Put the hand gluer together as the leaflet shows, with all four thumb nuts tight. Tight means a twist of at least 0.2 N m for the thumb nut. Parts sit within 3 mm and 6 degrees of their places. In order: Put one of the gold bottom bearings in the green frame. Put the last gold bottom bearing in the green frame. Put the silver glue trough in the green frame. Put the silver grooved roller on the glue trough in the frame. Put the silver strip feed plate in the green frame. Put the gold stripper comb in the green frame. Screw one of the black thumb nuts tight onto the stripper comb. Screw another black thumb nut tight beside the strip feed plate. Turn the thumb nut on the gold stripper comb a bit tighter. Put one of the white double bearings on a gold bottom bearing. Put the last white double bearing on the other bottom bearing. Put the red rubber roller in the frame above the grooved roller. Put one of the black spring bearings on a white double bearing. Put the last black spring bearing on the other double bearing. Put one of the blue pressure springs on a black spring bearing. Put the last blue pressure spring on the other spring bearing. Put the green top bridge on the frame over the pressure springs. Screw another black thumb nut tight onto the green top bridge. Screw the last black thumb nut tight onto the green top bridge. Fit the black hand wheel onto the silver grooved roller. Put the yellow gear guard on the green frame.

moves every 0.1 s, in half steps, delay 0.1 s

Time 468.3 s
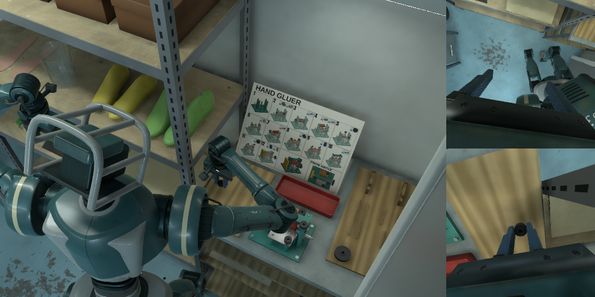C552 R490838478498600505410496543024e539795416 L373748454497600499587502450110e304727448

R540452463498484501500
R534456468498476501500
R529460472499470498500
R526462471499466498500
R526462471500466500500
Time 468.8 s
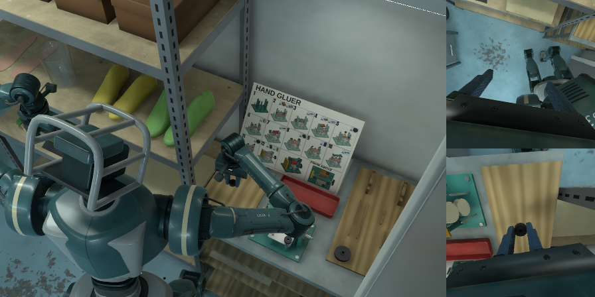C552 R499825469498600505403497523024e548784407 L373748454497600499587502450110e304727448

R526462471500464500500
R523464471498464501500
R522464472498466501500
R523462471500466500500
R525464469500464500500
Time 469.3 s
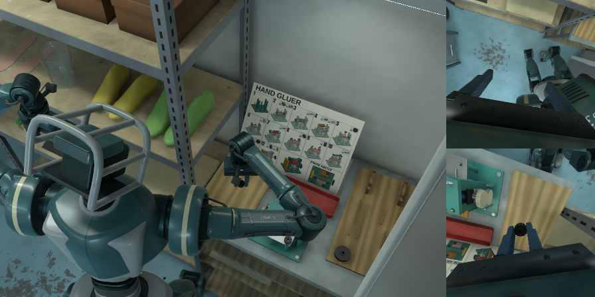C552 R505815460496600503401496490024e553771397 L373748454497600499587502450110e304727448

R526474468500464500500
R525486469500464500500
R525494469500464500500
R523496471500464500500
R525496469500466500500
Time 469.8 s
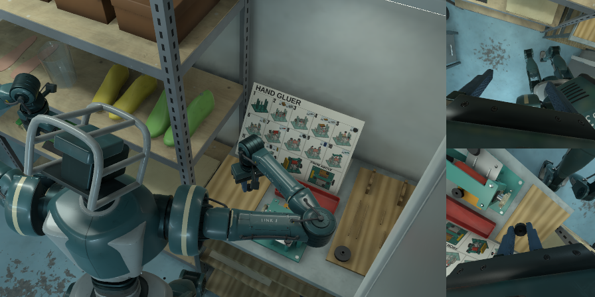C552 R512810450495600502410497457024e554754385 L373748454497600499587502450110e304727448

R524494468500466500500
R524494468500464500500
R524494468500464500500
R525494469500466500500
R523496471500464500500
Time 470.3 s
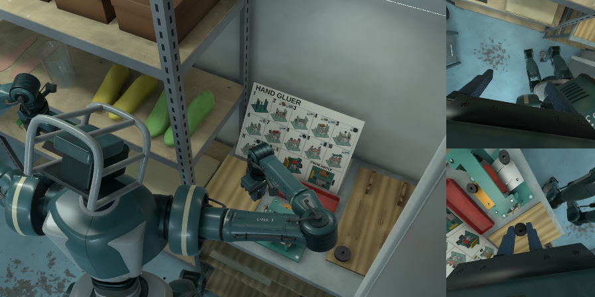C552 R519809441495600501429497430024e550736373 L373748454497600499587502450110e304727448

R524500472500464500500
R525502477500464500500
R525506479500464500500
R523510481500466500500
R516516488500476500500
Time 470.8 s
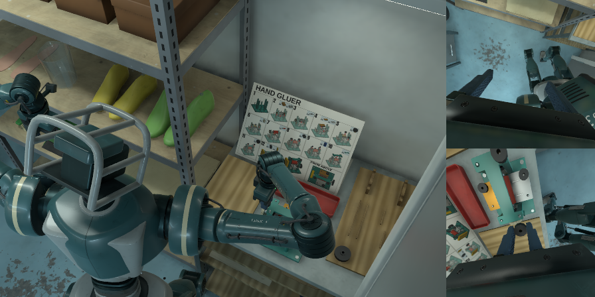C552 R526810432495600499459497409024e545728366 L373748454497600499587502450110e304727448

R510520493499488498500
R503516498499494498500
R502506499500498500500
hold
hold
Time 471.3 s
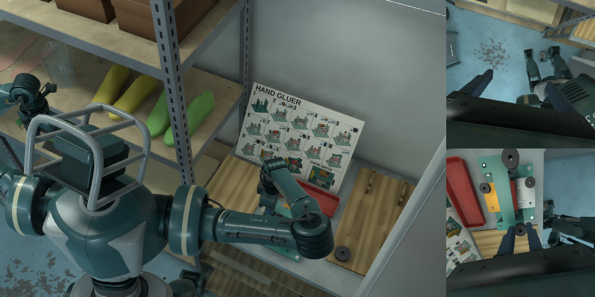C552 R528813431495600498465497406024e545728366 L373748454497600499587502450110e304727448

R500504503
R500508503
hold
hold
hold
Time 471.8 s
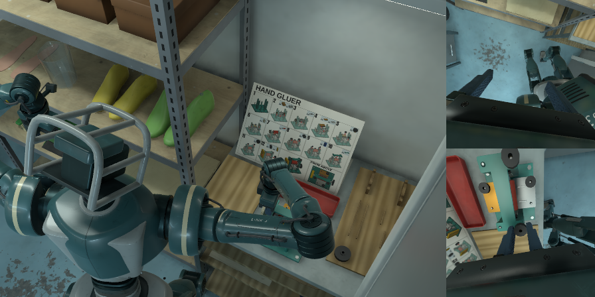C552 R528814432495600499465497407024e545729367 L373748454497600499587502450110e304727448

hold
R501500502
hold
R500500500
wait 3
R500502500
hold
R500502500
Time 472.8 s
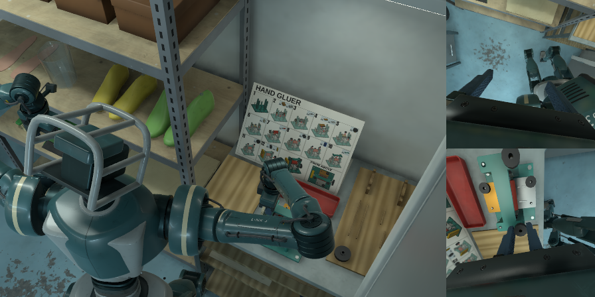C552 R528814432495600499465497407024e546729367 L373748454497600499587502450110e304727448

R500504500
hold
R500504500
R499504498
R499506498
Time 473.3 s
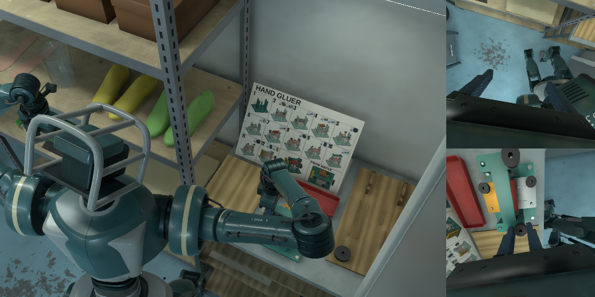C552 R528815432495600499465497407024e546729367 L373748454497600499587502450110e304727448

hold
R500500500
hold
R500500500500500500505
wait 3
R500500500500544500500
R499500498500588500500
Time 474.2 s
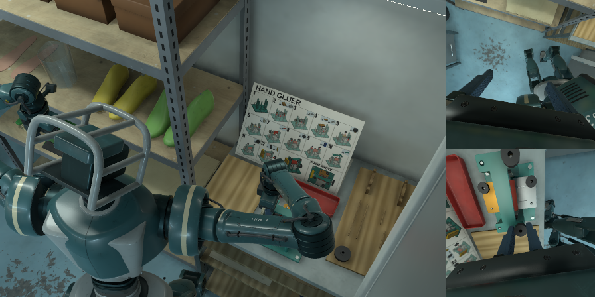C552 R527815432495600499453497412024e546729367 L373748454497600499587502450110e304727448

R500500500500602500500
R500500500498602501500
R500500500500602500500
R500500500500602500500
R499500498500604500500
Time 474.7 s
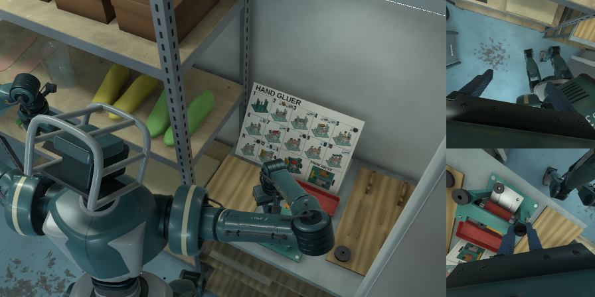C552 R527815435496600503401497488024e545728368 L373748454497600499587502450110e304727448

R499500498500602500500
R499500498500602500500
R500500500500604500500e501502502
R500500500500604500500
R502500499500602500500
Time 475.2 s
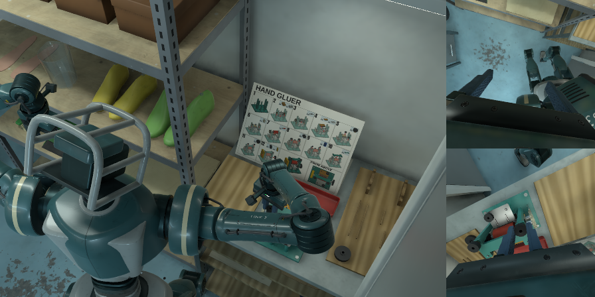C552 R529815437501600505434497575024e545727369 L373748454497600499587502450110e304726448

R502500499500604500500
R502500499500604500500
R502502499500602500500
R502502499500602500500
R502502499500604500500
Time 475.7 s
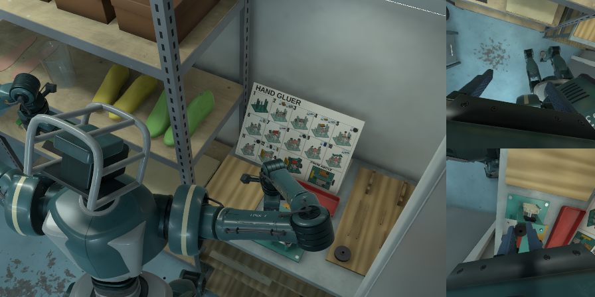C552 R533815437504600502524497597024e545725370 L373748454497600499587502450110e304726448

R502502499500604500500
R500500497500602500500
R500500497500596500500
R500500497498560501500
hold
